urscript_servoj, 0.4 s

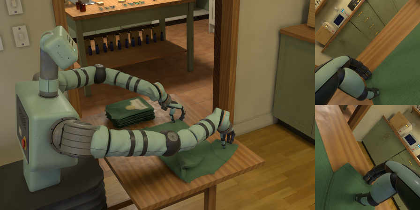R joints 77 25 -41 36 76 -59 8, 740 -141 14, 2 1 -100, 90 43 2, 33, tips 12 17 105, 18 63 105, 3 62 105. L joints 82 46 -78 78 65 -63 81, 670 155 14, 4 0 -100, -100 2 -4, 29, tips 12 -18 105, 17 -60 105, 3 -61 105. Torso joints 188. Base. Camera -127 -1206 903, 40 79 -45, 88 -47 -5
servoj([1.3489, 0.4334, -0.7120, 0.6321, 1.3312, -1.0272, 0.1404]) # right
rq_move(150) # right
set_thumb([0.012, 0.017, 0.105]) # right
set_index([0.018, 0.063, 0.105]) # right
set_middle([0.003, 0.062, 0.105]) # right
servoj([1.4252, 0.8047, -1.3554, 1.3609, 1.1316, -1.0909, 1.4152]) # left
rq_move(162) # left
set_thumb([0.012, -0.018, 0.105]) # left
set_index([0.017, -0.060, 0.105]) # left
set_middle([0.003, -0.061, 0.105]) # left
set_torso([0.188])
set_base([0.000, 0.000, 0.0000])

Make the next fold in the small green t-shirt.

servoj([1.3249, 0.4523, -0.7152, 0.6822, 1.3217, -1.0347, 0.1690]) # right
rq_move(193) # right
set_thumb([0.012, 0.024, 0.105]) # right
set_index([0.018, 0.055, 0.105]) # right
set_middle([0.003, 0.054, 0.105]) # right
servoj([1.4183, 0.8129, -1.3560, 1.3808, 1.1183, -1.0951, 1.4321]) # left
rq_move(203) # left
set_thumb([0.013, -0.025, 0.105]) # left
set_index([0.017, -0.054, 0.105]) # left
set_middle([0.003, -0.052, 0.105]) # left
